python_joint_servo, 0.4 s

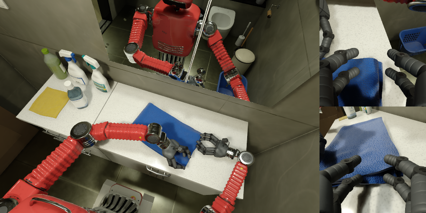R joints 55 47 -17 56 -61 96 -156, 612 -376 35, 19 94 -28, 94 -26 -23, 35, tips 18 -25 147, 18 26 146, -18 26 147, -18 -26 146. L joints 91 -6 -78 74 -78 54 -122, 467 -309 65, -16 -75 -64, -97 23 -2, 45, tips 18 30 146, 18 -30 146, -18 -31 146, -18 30 146. Torso joints 314. Camera 257 -206 922, 48 11 -87, 32 -95 5
right.servo_j([0.965, 0.824, -0.303, 0.972, -1.056, 1.680, -2.727])
right.gripper.move(0.035)
right.move_thumb(0.018, -0.025, 0.147)
right.move_index(0.018, 0.026, 0.146)
right.move_middle(-0.018, 0.026, 0.147)
right.move_ring(-0.018, -0.026, 0.146)
left.servo_j([1.582, -0.100, -1.368, 1.285, -1.367, 0.949, -2.124])
left.gripper.move(0.045)
left.move_thumb(0.018, 0.030, 0.146)
left.move_index(0.018, -0.030, 0.146)
left.move_middle(-0.018, -0.031, 0.146)
left.move_ring(-0.018, 0.030, 0.146)
torso.move(0.314)

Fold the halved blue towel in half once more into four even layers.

right.servo_j([0.966, 0.823, -0.304, 0.970, -1.057, 1.680, -2.727])
right.gripper.move(0.036)
right.move_thumb(0.018, -0.026, 0.147)
right.move_middle(-0.018, 0.027, 0.147)
right.move_ring(-0.018, -0.025, 0.147)
left.servo_j([1.551, -0.086, -1.399, 1.317, -1.419, 0.895, -2.133])
left.gripper.move(0.040)
left.move_thumb(0.018, 0.029, 0.146)
left.move_index(0.018, -0.027, 0.147)
left.move_middle(-0.018, -0.027, 0.147)
left.move_ring(-0.018, 0.027, 0.147)
